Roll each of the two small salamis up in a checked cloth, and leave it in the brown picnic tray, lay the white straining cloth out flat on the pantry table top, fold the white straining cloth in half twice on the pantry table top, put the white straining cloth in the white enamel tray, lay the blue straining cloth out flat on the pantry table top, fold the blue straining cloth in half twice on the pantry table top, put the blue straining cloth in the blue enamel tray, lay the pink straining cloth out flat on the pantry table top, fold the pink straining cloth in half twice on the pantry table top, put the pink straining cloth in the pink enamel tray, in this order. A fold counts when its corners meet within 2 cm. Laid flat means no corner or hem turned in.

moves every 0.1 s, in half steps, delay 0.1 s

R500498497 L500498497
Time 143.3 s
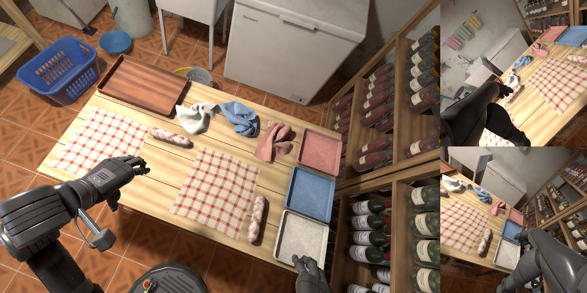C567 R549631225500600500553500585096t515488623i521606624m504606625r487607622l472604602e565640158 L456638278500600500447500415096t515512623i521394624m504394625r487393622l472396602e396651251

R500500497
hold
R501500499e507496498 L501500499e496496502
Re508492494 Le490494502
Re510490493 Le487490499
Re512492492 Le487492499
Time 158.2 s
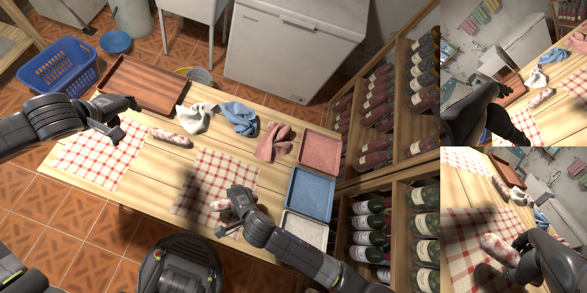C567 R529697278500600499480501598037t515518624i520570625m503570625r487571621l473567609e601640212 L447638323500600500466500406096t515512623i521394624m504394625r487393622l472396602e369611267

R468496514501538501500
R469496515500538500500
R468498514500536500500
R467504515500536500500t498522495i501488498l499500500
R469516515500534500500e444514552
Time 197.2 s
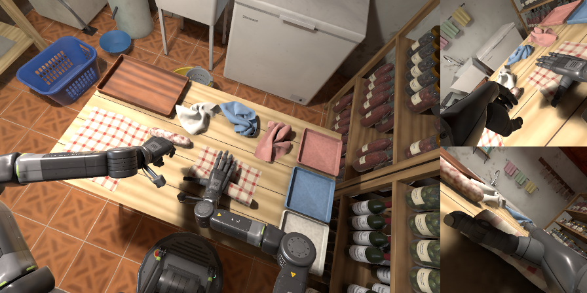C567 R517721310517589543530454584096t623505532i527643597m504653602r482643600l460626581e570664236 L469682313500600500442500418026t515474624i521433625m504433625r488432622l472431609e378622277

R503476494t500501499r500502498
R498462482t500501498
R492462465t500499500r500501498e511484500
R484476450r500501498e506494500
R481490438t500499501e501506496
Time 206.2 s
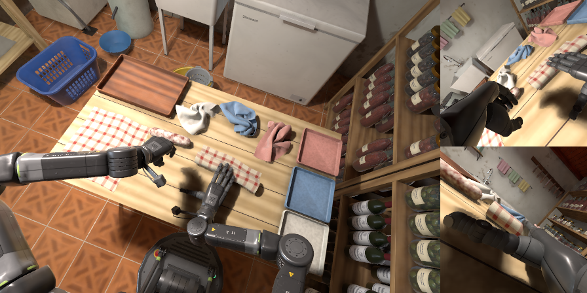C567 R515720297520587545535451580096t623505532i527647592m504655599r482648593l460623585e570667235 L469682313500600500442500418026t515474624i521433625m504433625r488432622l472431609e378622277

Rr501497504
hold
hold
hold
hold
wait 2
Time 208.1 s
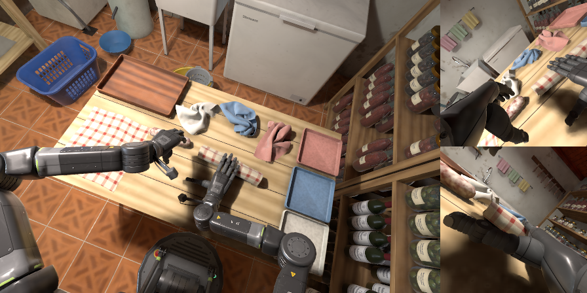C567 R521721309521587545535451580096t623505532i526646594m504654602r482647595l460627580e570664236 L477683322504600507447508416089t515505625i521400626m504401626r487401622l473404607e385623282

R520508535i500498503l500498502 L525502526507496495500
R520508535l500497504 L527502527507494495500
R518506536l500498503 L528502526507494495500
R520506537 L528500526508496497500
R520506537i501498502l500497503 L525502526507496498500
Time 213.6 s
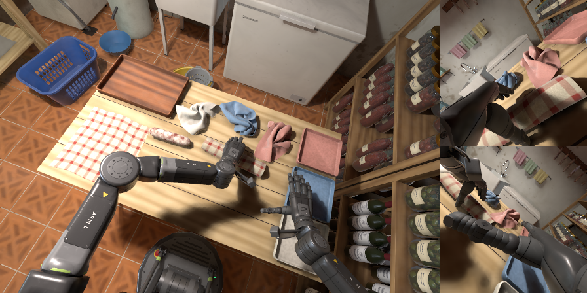C567 R582697279505597525517474595096t623505532i527643597m504653602r482645597l460622586e611632177 L538708328511597523459526413095t515508624i521399626m504398625r487398622l472399604e446644289

Lt500489500i500510500m500512500r500511500l500507503
Lt500490500i500509500m500512500r500511500l500507503
Lt500489500i500510500m500512500r500511500l500508503
Lt500488500i500509500m500512500r500511500l500511502
Lt500489500i500509500m500512500r500511500l501514501
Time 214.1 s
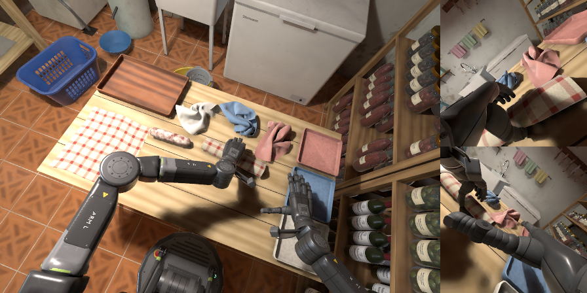C567 R582697279505597525517474595096t623505532i527643597m504653602r482645597l460622586e611632177 L538708328511597523459526413065t515493625i521412626m504414625r487413622l472408608e446644289

Lt500490500i500510500m500512500r500512500l500512500
L497498500t500491500i500511500m500511500r500512500l500511500
Lt500491500i500512500m500506500r500506500l500506500
Lt499501499i500507499m501502499r500506499l500505500
Lt499493499i500506499m501505499r500508499l500507500
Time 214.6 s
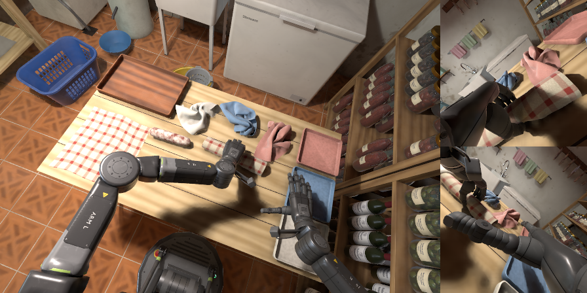C567 R582697279505597525517474595096t623505532i527643597m504653602r482645597l460622586e611632177 L538708328511597524458526413043t516486625i521427626m503428626r487428622l472427609e446644289

Lt500480496i499511497m501508498r500508499l500507500
Lt502469493i499515496m500510497r501504499
Lt502466492i499516496m500510497r501505498
hold
hold
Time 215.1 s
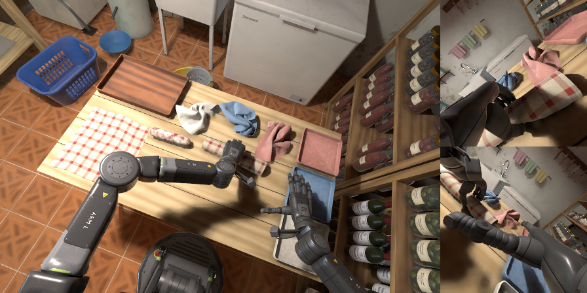C567 R582697279505597525517474595096t623505532i527643597m504653602r482645597l460622586e611632177 L538708328511597524458526413042t516487625i521429626m504430626r487430622l472434609e446644289

Lt501466492i500518495r500504499l500501500
Lm500511497
Lt501465491l500502500
hold
hold
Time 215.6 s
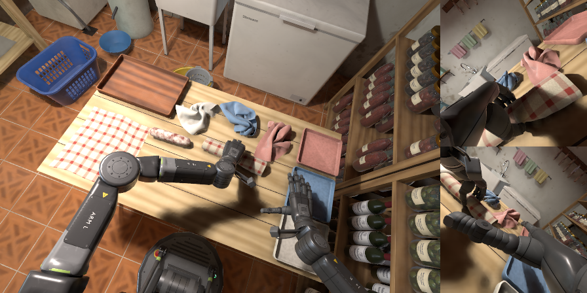C567 R582697279505597525517474595096t623505532i527643597m504653602r482645597l460622586e611632177 L538708328511597524458526413042t516486625i521429626m503430626r487431622l472436609e446644289

L499484499
L496468499
L497446500i500519495m501512496
L494438500
L487436502e486462506
L475446507i499519495e482464508
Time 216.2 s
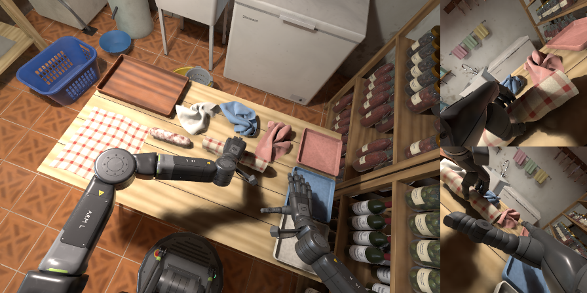C567 R582697280505597525517474595096t623505532i527643597m504653602r482645597l460622586e611632177 L537700328511597523459526413042t517486625i521429626m504430626r487431622l472436609e444640290

L462458514500498500500e471472508
L453472519500496500500e461482507
R497496500 L444474525500496500500e458484507
L440478524500496500500l500501500e454488506
L440480524500496500500e452490505
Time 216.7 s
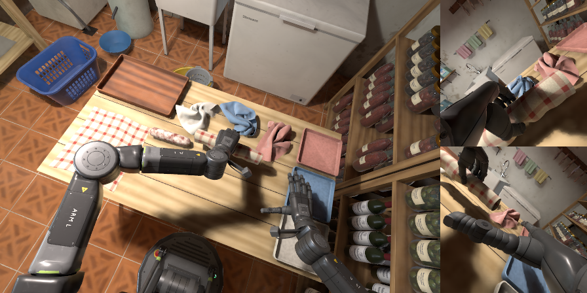C567 R582697280505597525517474595096t623505532i527643597m504653602r482645597l460622586e611632177 L528690332511597524460526412042t517486625i521429626m504430626r487431622l472436609e435633292

L440478524500496500500e449486502
L441480522e450486501
L442478525500496500500e452486499
L442482525e453488498
L440480526500496500500t500464491
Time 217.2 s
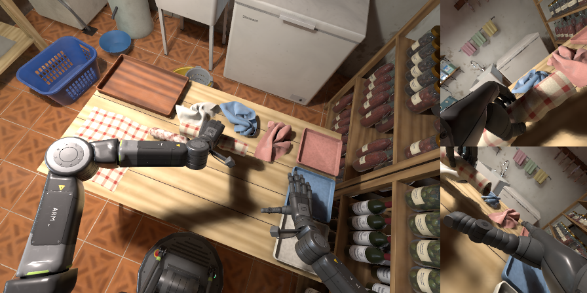C567 R582697280505597525517474595096t623505532i527643597m504653602r482645597l460622586e611632177 L514686339510597524463526411042t517486625i521430626m504430626r487431622l472437609e422630293

L439480525501496501500t500464491
L443482524500496500500i499519494m500513496l500501500
L454484517
L469486513500498500500
L485490505i500519495
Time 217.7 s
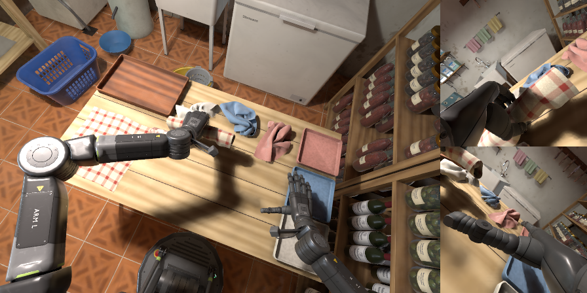C567 R582697280505597525517474595096t623505532i527643597m504653602r482645597l460622586e611632177 L500682345509597524466526410042t518487625i520430626m503430626r487432621l472438609e410628291

hold
hold
Lt500465491
Lt500466492
hold
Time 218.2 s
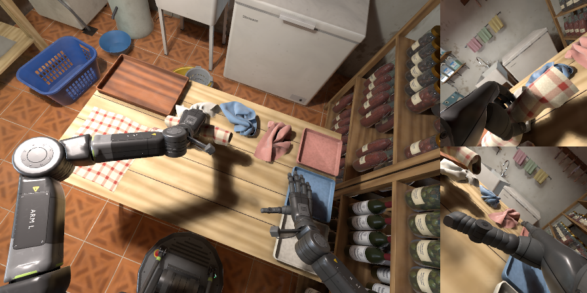C567 R582697280505597525517474595096t623505532i527643597m504653602r482645597l460622586e611632177 L498681346509597525466526409042t518486625i520429626m503430627r487433621l472438609e409628291

Lt500467492i500518495m501512496
hold
hold
hold
hold
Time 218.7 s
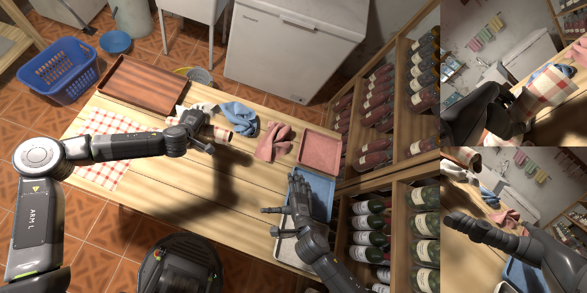C567 R582697280505597525517474595096t623505532i527643597m504653602r482645597l460622586e611632177 L498681346509597524466526409041t518486625i520430626m503430627r487433621l472438609e409628291

Lr500502500
hold
hold
Lr500502500
hold
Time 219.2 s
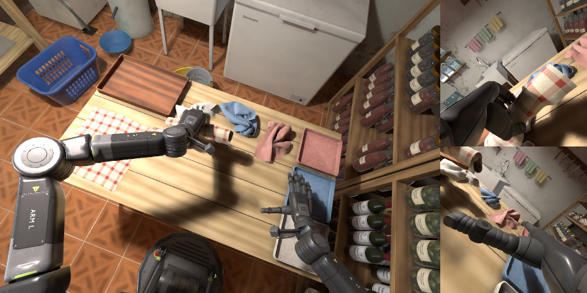C567 R582697280505597525517474595096t623505532i527643597m504653602r482645597l460622586e611632177 L498681346509597525466526409041t518486625i520429626m504430627r487434621l472438609e409628291

Lr501503499
hold
hold
hold
hold
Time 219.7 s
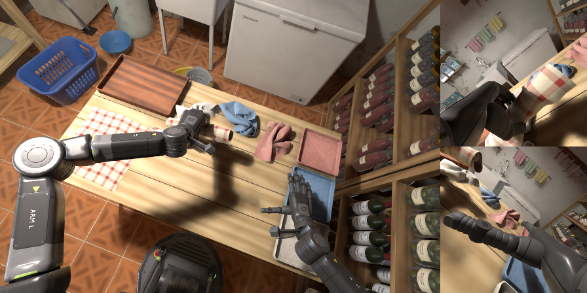C567 R582697280505597525517474595096t623505532i527643597m504653602r482645597l460622586e611632177 L498681346509597525466526409041t518486625i520429626m504430627r488434621l472438609e409628291

hold
hold
hold
hold
hold
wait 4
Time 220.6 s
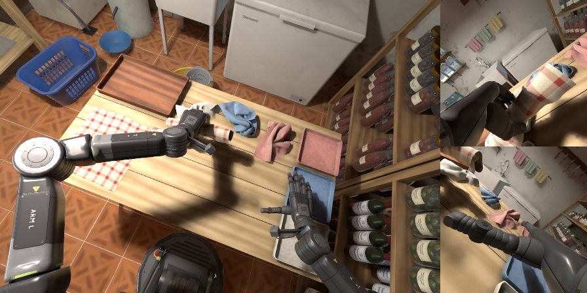C567 R582697280505597525517474595096t623505532i527643597m504653602r482645597l460622586e611632177 L498681346509597525466526409041t518486625i520430626m504430627r488434621l472438609e409628291

hold
hold
hold
hold
hold
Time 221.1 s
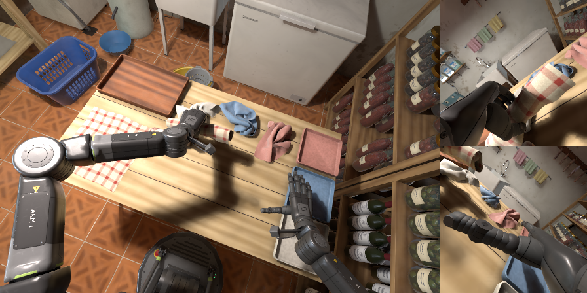C567 R582697280505597525517474595096t623505532i527643597m504653602r482645597l460622586e611632177 L498681346509597525466526409041t518487625i520429626m504430627r488434621l472438609e409628291

hold
hold
hold
hold
hold
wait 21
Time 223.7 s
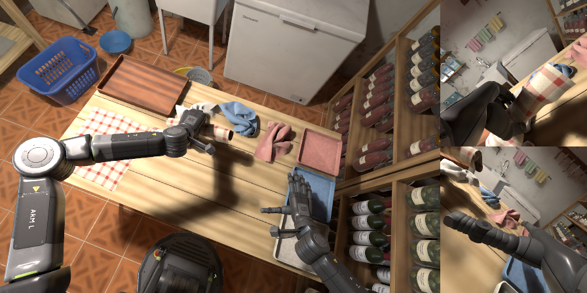C567 R582697280505597525517474595096t623505532i527643597m504653602r482645597l460622586e611632177 L498681346509597525466526409041t518487625i520430626m504430627r488434621l472438609e409628291

hold
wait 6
L497488503501500501500
L499478510502500504500
L499468516502500507500r500502500e517478502
L501464517503500508500e518470501
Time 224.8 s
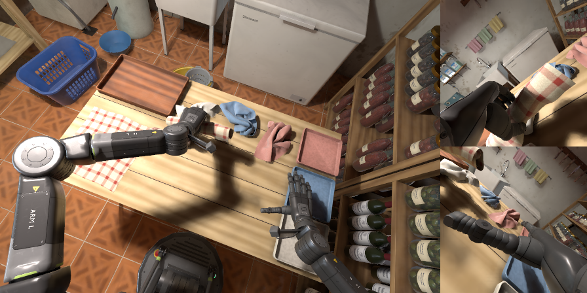C567 R582697280505597525517474595096t623505532i527643597m504653602r482645597l460622586e611632177 L498679348507597525466526410041t518487625i520430626m504430627r488434621l472438609e410627291

L499460518505500510500e516474501
L501458517503500508500r500503499e517476499
L498468514502500507500
L498476511503500506500
L497488503
